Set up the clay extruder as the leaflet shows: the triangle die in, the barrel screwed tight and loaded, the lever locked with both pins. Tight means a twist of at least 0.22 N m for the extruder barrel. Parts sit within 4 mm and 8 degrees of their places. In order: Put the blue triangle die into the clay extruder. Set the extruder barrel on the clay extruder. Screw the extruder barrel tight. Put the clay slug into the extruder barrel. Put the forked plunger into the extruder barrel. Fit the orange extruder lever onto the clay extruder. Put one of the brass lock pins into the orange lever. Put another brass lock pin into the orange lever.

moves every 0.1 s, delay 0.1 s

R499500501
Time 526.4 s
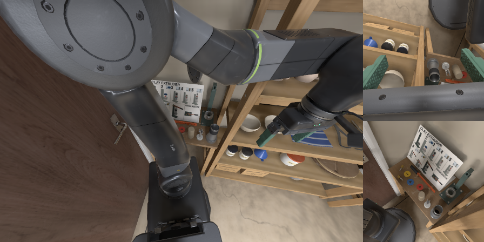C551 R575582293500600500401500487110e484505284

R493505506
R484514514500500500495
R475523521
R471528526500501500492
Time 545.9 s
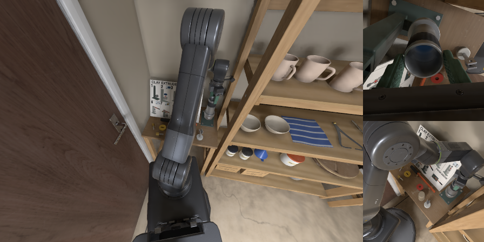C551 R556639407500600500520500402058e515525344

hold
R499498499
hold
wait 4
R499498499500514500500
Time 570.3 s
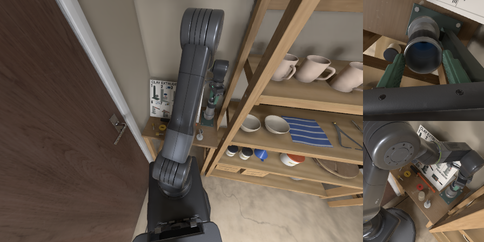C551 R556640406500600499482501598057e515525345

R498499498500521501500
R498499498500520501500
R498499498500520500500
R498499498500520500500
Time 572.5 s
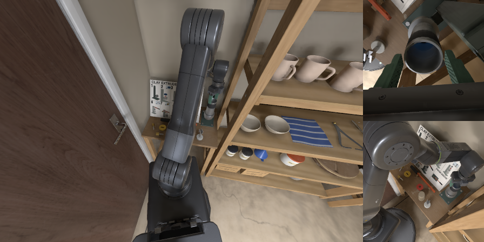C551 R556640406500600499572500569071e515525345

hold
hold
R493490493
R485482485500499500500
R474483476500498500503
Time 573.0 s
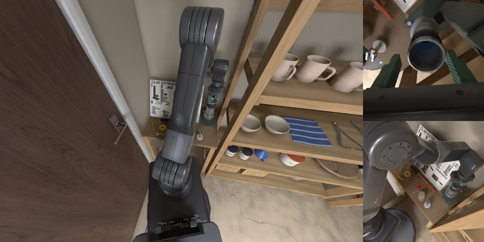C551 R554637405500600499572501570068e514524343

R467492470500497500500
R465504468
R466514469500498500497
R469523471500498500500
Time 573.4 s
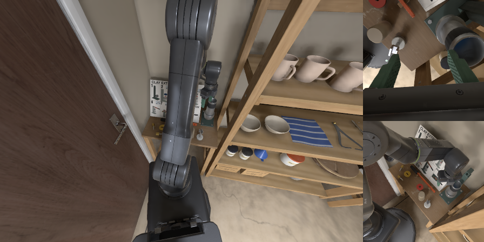C551 R541636393500600500570500572071e507517333

R471529472500498500500
R471531472500498500500
R471530472500498501500
R473527474500498501500
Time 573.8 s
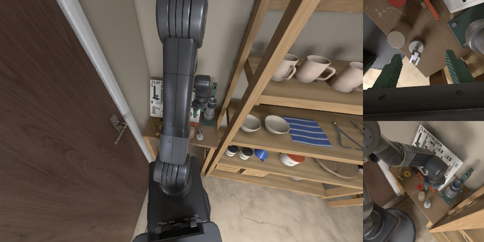C551 R528649381500600500567500574065e502516332

R477524477500498500500
R482519483500499500503
R487512488501499500500
R493506494
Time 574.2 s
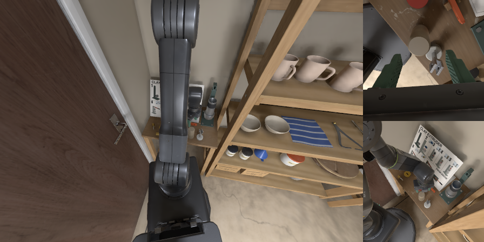C551 R519658373500600500566500575065e499517336

hold
R500500499500500500496
R500499499
hold
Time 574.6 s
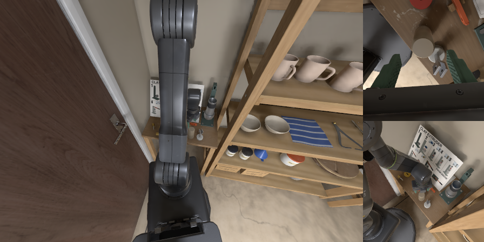C551 R518659372500600500565500576068e498518336

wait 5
R500500500
hold
hold
hold
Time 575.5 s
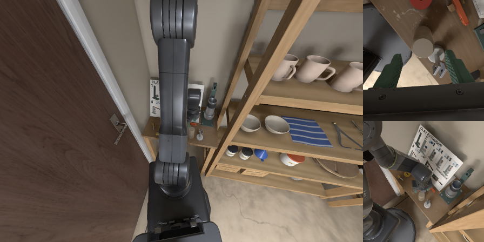C551 R518659372500600500565500576064e498518337

R502511498
R503522496499500501500
R503528496
R501527497500501500500
R500523498
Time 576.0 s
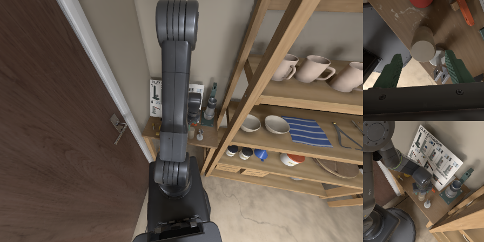C551 R519667371499600499565501576064e500522344

R500517498
R500509499
R500503499
hold
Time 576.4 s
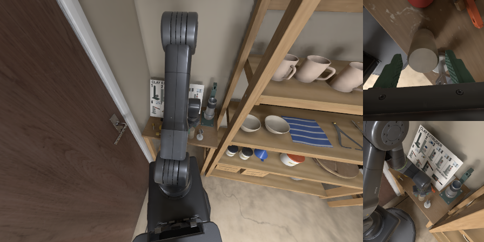C551 R519675371500600499566501575064e501528352

R500499499500500500460
R500499499500500500460
R500499499500500500460
hold
R499500499501500500460
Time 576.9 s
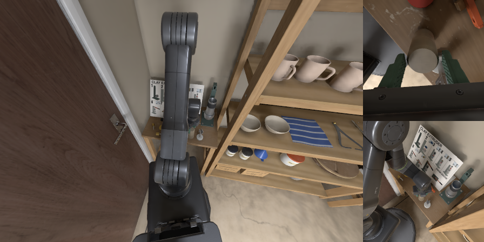C551 R519675371500600499566501575054e501528352

R500500499501500500490
R500500500500500500490
R500500500500500500490
hold
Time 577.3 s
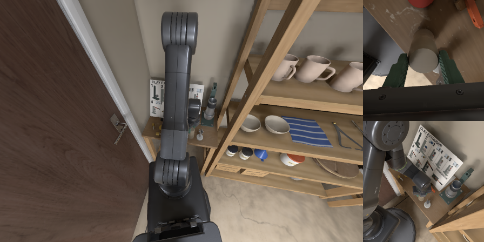C551 R519675371500600500566501575046e501528352

hold
hold
hold
R502484502500497500500
R505467505500493500500
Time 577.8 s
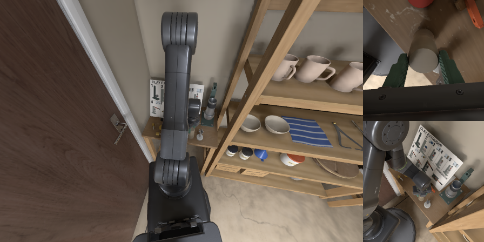C551 R519675371500600500566501575046e501528352

R509456508501487500500
R513451511501482500500
R515450514500479500500
R515450515500479500500
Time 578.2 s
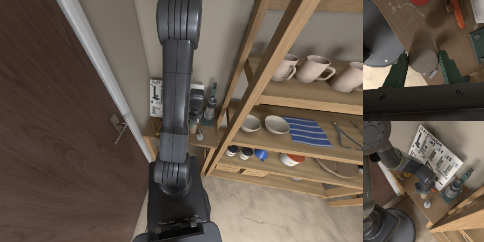C551 R522661373500600500554500584046e501518337

R515450516500479500500
R515450516500478500500
R515451517500477500500
R517452518501475499500
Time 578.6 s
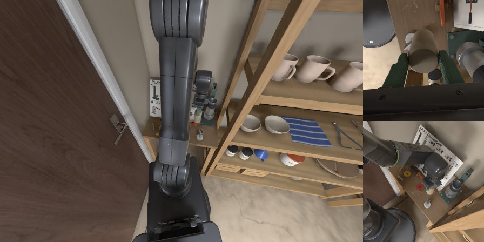C551 R530637381499600499521501598046e501512324

R521455521501473499500
R524459523500471500500
R525469525500470500500
R525480525500470500500
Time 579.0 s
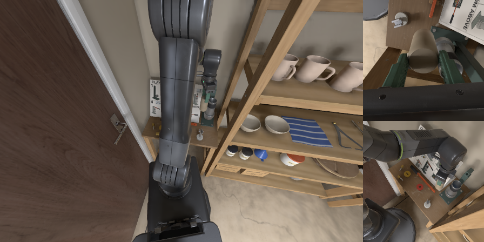C551 R539618390500600499481501598046e502511320

R525490524500471500500
R524496523501473500500
R520500520501477500500
R517501517500482499500
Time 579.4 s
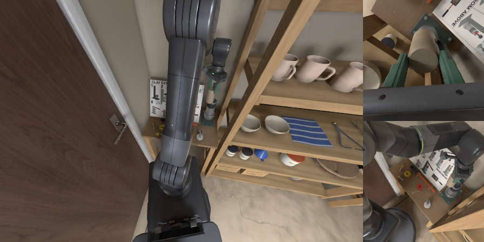C551 R548613399500600499445500584046e508515328

R513501512500487499500
R509500507501490500500
R504499503
hold
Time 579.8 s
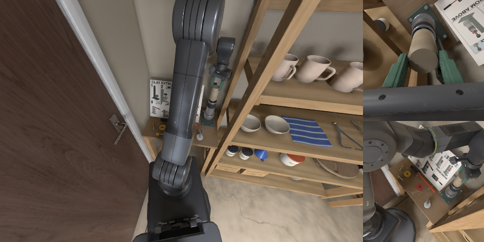C551 R556614406500600500425500566046e511518334

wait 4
R499498498
hold
hold
hold
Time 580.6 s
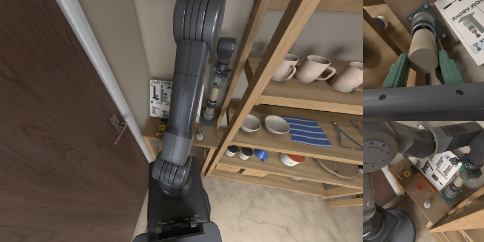C551 R556614407500600500425500566046e511518334

R498503498
R498509498
R499515498500500499500
R499519499
R498523498
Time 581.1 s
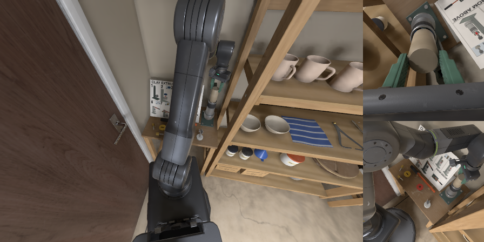C551 R556618406500600500425500566046e512519336

R498525498
R498525498
R498524499
R498522499
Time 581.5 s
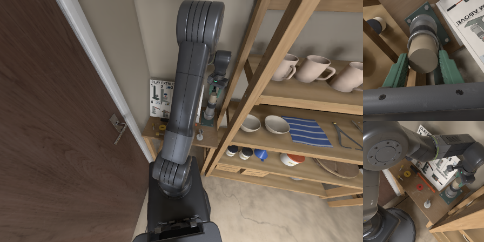C551 R556628406501600500425500566046e513522340

R498518499
R499509498
hold
hold
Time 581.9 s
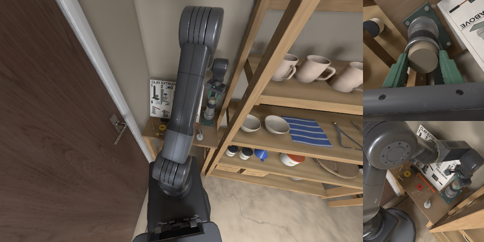C551 R555638406501600500425501566046e514524343

hold
R498499499500500500516
hold
hold
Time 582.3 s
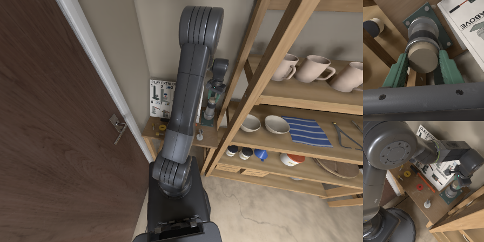C551 R555638406501600500425501566046e514524343

R499499499
hold
hold
hold
R497493491500495500497
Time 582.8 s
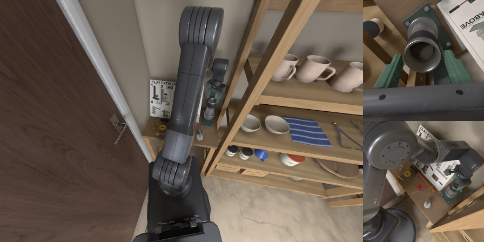C551 R555638406501600500425501566062e514524344

R493490483500489500493
R489498473500482500500
R485512467500477500489
R483522464500474500500
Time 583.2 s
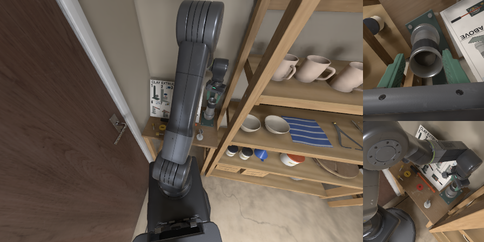C551 R553636400501600500415501553055e512521339

R482526463500472500497
R483528463500472500500
R483527463500473500497
R484525465499475500500
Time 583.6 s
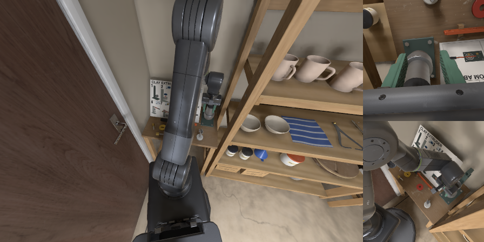C551 R546647385500600500401500515048e510518335

R486523468499477500500
R488520472500480500500
R490517476500483500497
R492513482500488500500
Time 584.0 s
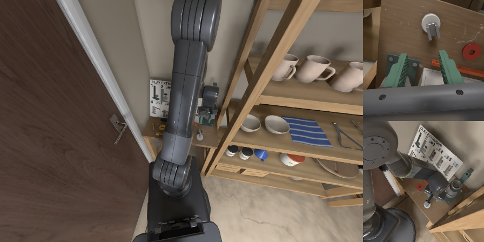C551 R540657371500600500402500481045e510519336

R494509487500492500500
R497504493500495500500
R499501497
hold
